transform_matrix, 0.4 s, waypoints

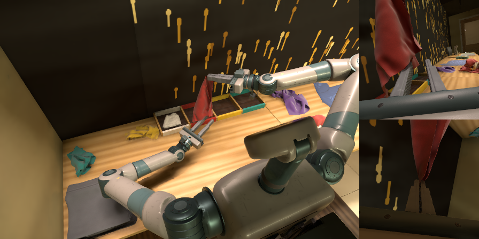R 633 -127 458, 76 61 -21, -63 78 0, 2. L 588 -118 209, 40 -89 21, -91 -41 0, 32. Base. Camera -118 326 1097, 63 -25 -73, -37 -93 -1
right matrix: -0.162 -0.626 0.763 0.633 -0.132 0.780 0.612 -0.127 -0.978 -0.002 -0.208 0.458; gripper: 0.002
left matrix: -0.086 -0.911 0.404 0.588 0.192 -0.413 -0.890 -0.118 0.977 0.001 0.211 0.209; gripper: 0.032
base: 0.000 0.000 0.000

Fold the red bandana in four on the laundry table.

right matrix: -0.161 -0.627 0.762 0.633 -0.132 0.779 0.613 -0.127 -0.978 -0.002 -0.209 0.458; gripper: 0.000
left matrix: -0.076 -0.931 0.358 0.586 0.196 -0.366 -0.910 -0.108 0.978 0.001 0.210 0.207; gripper: 0.036
